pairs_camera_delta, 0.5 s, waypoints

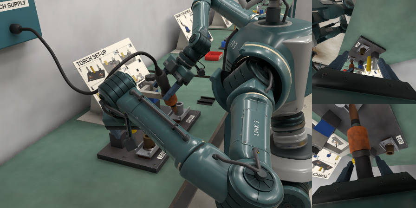R 19 -48 1076, -61 74 29, 47 63 -62, 65. L -49 76 776, 12 49 86, -99 2 13, 89. Base. Camera 1460, -7 -90 -42

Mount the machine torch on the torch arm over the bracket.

R: position x=+20 y=-26 z=-9 rotation rx=-0.8 ry=+0.4 rz=-2.5 grip=+3 | L: position x=+0 y=+0 z=+0
